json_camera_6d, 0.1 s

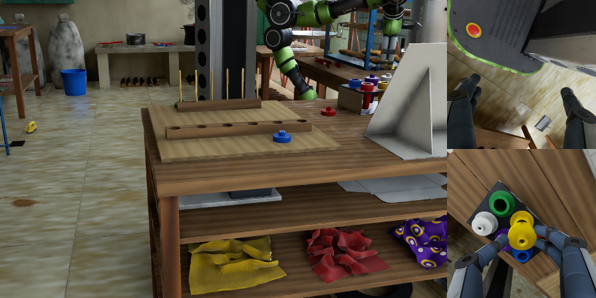R 525 -277 1461, -1 94 33, -37 31 -88, 38, tips 0 -28 145, 12 28 147, -12 26 147. L 267 -39 2085, -34 78 52, -75 -56 35, 126, tips 0 75 145, 12 -74 147, -12 -74 146. Base. Camera 1179, 1 -94 -33
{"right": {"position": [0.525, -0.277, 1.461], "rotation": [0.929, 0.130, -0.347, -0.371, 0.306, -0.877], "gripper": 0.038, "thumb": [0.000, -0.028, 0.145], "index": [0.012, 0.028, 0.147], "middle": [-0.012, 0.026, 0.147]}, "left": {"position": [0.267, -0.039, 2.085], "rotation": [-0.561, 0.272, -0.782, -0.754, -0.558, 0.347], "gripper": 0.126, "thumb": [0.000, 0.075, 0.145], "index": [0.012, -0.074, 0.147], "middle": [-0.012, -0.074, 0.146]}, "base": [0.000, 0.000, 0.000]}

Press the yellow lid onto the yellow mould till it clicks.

{"right": {"position": [0.526, -0.266, 1.464], "rotation": [0.931, 0.150, -0.332, -0.362, 0.298, -0.883], "gripper": 0.023, "thumb": [0.000, -0.015, 0.142], "index": [0.012, 0.017, 0.144], "middle": [-0.012, 0.016, 0.144]}, "left": {"position": [0.267, -0.039, 2.085], "rotation": [-0.561, 0.271, -0.782, -0.754, -0.558, 0.348], "gripper": 0.126, "thumb": [0.000, 0.075, 0.145], "index": [0.012, -0.074, 0.147], "middle": [-0.012, -0.074, 0.146]}, "base": [0.000, 0.000, 0.000]}
